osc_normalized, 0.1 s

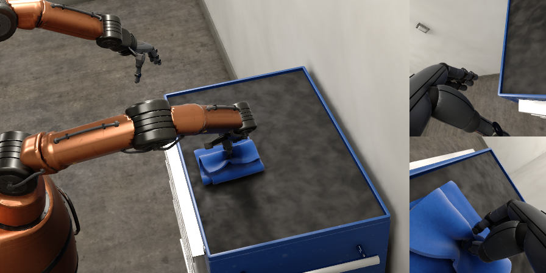R 515 -404 1000, -1 -1 -100, 65 76 -1, 1, tips 13 29 104, 14 46 104, 6 38 52, -8 36 47. L 585 -101 1135, 0 0 -100, -100 0 0, 81, tips 13 10 103, 18 -89 104, 3 -89 105, -11 -90 102. Camera -613 -1213 2238, 60 47 -65, 55 -83 -10

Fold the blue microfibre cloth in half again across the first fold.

[-0.010, -0.011, 0.026, 0.000, 0.000, 0.000, 1.00, 0.000, 0.000, 0.000, 0.000, 0.000, 0.000, 0.000, 0.000, 0.000, 0.000, 0.000, 0.000, 0.000, 0.000, 0.000, 0.000, 0.000, 0.000, -1.00, 0.000, 0.000, 0.000, 0.000, 0.000, 0.000, 0.000, 0.000, 0.000, 0.000, 0.000, 0.000]
